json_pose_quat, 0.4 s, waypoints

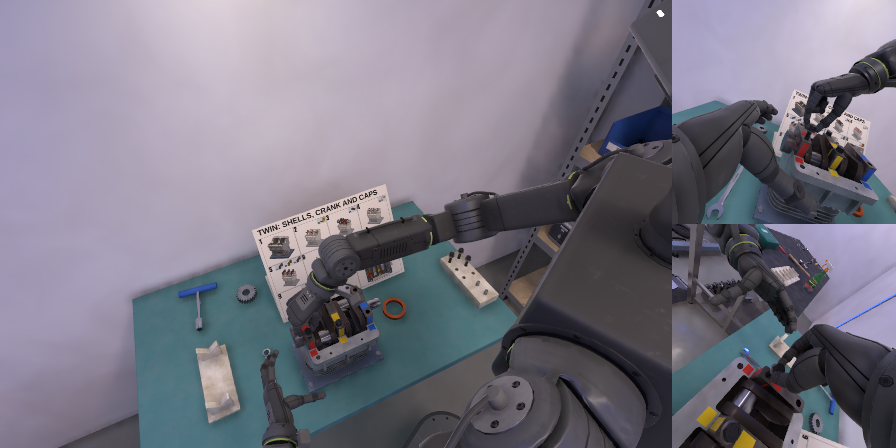R 464 131 242, 0 0 -100, 30 95 0, 2, tips 13 30 104, 13 51 105, 5 38 53, -9 36 47, -18 35 43. L 417 206 226, 13 -92 -36, -98 -7 -19, 81, tips 12 25 95, 18 -104 95, 3 -104 96, -10 -104 93, -24 -101 75. Base. Camera 138 363 976, 48 -50 -72, -75 -66 -4
{"right": {"position": [0.464, 0.131, 0.242], "rotation": [0.001, -0.151, -0.989, 0.002], "gripper": 0.002, "thumb": [0.013, 0.030, 0.104], "index": [0.013, 0.051, 0.105], "middle": [0.005, 0.038, 0.053], "ring": [-0.009, 0.036, 0.047], "little": [-0.018, 0.035, 0.043]}, "left": {"position": [0.417, 0.206, 0.226], "rotation": [0.324, 0.563, -0.601, 0.466], "gripper": 0.081, "thumb": [0.012, 0.025, 0.095], "index": [0.018, -0.104, 0.095], "middle": [0.003, -0.104, 0.096], "ring": [-0.010, -0.104, 0.093], "little": [-0.024, -0.101, 0.075]}, "base": [0.000, 0.000, 0.000]}

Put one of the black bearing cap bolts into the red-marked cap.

{"right": {"position": [0.464, 0.131, 0.241], "rotation": [0.001, -0.150, -0.989, 0.001], "gripper": 0.000, "thumb": [0.015, 0.043, 0.099], "index": [0.015, 0.038, 0.101], "ring": [-0.009, 0.035, 0.047], "little": [-0.018, 0.035, 0.042]}, "left": {"thumb": [0.013, 0.026, 0.094], "middle": [0.004, -0.105, 0.096], "little": [-0.024, -0.100, 0.076]}}
